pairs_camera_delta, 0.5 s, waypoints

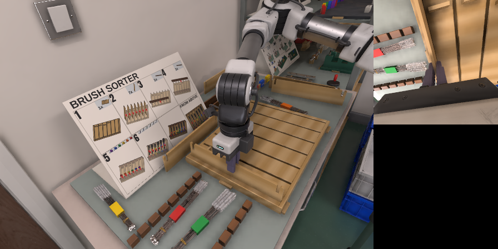R 122 110 571, 11 81 57, 65 -49 57, 6. Base. Camera 1308, -10 -81 -58

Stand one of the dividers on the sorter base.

position x=+0 y=+2 z=+1 grip=-6 | base forward=+0 left=+0 turn_left=+0.0
